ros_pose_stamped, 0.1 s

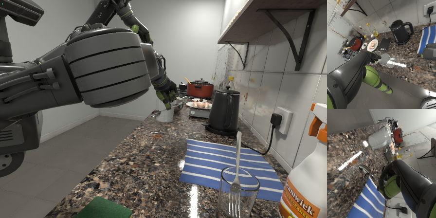R 532 -194 156, 39 -24 -89, 62 78 6, 0, tips 18 38 106, 19 51 108, 7 45 62, -10 43 56, -22 42 51. L 492 19 388, 0 0 -100, -100 0 0, 96, tips 15 12 123, 21 -106 124, 4 -106 125, -13 -107 122, -28 -104 102. Camera 156 -690 321, 55 80 -26, 83 -55 6
right_pose: {position: {x: 0.5322, y: -0.1941, z: 0.1557}, orientation: {x: 0.324, y: 0.917, z: -0.048, w: 0.228}}
right_gripper: {position: 0.0000}
right_thumb: {thumb_x: 0.0178, thumb_y: 0.0376, thumb_z: 0.1060}
right_index: {index_x: 0.0192, index_y: 0.0507, index_z: 0.1076}
right_middle: {middle_x: 0.0067, middle_y: 0.0453, middle_z: 0.0622}
right_ring: {ring_x: -0.0100, ring_y: 0.0427, ring_z: 0.0558}
right_little: {little_x: -0.0218, little_y: 0.0419, little_z: 0.0511}
left_pose: {position: {x: 0.4916, y: 0.0186, z: 0.3881}, orientation: {x: 0.707, y: -0.707, z: -0.001, w: 0.000}}
left_gripper: {position: 0.0960}
left_thumb: {thumb_x: 0.0150, thumb_y: 0.0120, thumb_z: 0.1231}
left_index: {index_x: 0.0211, index_y: -0.1056, index_z: 0.1242}
left_middle: {middle_x: 0.0039, middle_y: -0.1062, middle_z: 0.1253}
left_ring: {ring_x: -0.0126, ring_y: -0.1069, ring_z: 0.1215}
left_little: {little_x: -0.0282, little_y: -0.1044, little_z: 0.1022}

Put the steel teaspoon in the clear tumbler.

right_pose: {position: {x: 0.5206, y: -0.2294, z: 0.1731}, orientation: {x: 0.307, y: 0.911, z: -0.060, w: 0.269}}
right_gripper: {position: 0.0002}
right_thumb: {thumb_x: 0.0187, thumb_y: 0.0424, thumb_z: 0.1035}
right_index: {index_x: 0.0198, index_y: 0.0467, index_z: 0.1052}
right_middle: {middle_x: 0.0067, middle_y: 0.0445, middle_z: 0.0629}
right_ring: {ring_x: -0.0101, ring_y: 0.0429, ring_z: 0.0554}
right_little: {little_x: -0.0212, little_y: 0.0412, little_z: 0.0520}
left_pose: {position: {x: 0.4916, y: 0.0187, z: 0.3881}, orientation: {x: 0.707, y: -0.707, z: -0.001, w: 0.000}}
